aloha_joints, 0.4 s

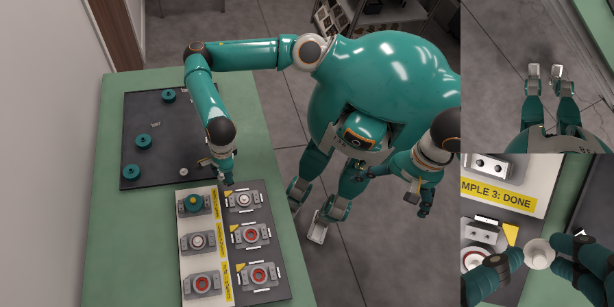R joints 59 79 -41 115 -92 96 -9, 410 -320 93, -1 -1 -100, -54 -84 1, 21, tips 0 -20 145, 12 18 147, -12 18 146. L joints 109 52 -52 109 -66 110 -2, 362 85 307, 0 0 -100, 0 -100 0, 126, tips 0 75 145, 12 -74 147, -12 -74 147. Torso joints 469. Base. Camera 779 -90 916, -47 -26 -85, -49 87 1
[1.899, 0.903, -0.912, 1.901, -1.156, 1.916, -0.036, 1.00, 0.000, 0.075, 0.145, 0.012, -0.074, 0.147, -0.012, -0.074, 0.147, 1.036, 1.373, -0.712, 2.009, -1.598, 1.668, -0.149, 0.17, 0.000, -0.020, 0.145, 0.012, 0.018, 0.147, -0.012, 0.018, 0.146, 0.469, 0.000, 0.000, 0.000]

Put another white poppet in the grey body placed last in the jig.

[1.898, 0.903, -0.912, 1.901, -1.156, 1.916, -0.036, 1.00, 0.000, 0.075, 0.145, 0.012, -0.074, 0.147, -0.012, -0.074, 0.147, 1.237, 1.076, -0.815, 1.790, -1.694, 1.770, -0.084, 0.05, 0.000, -0.016, 0.145, 0.012, 0.015, 0.146, -0.012, 0.017, 0.147, 0.469, 0.000, 0.000, 0.000]
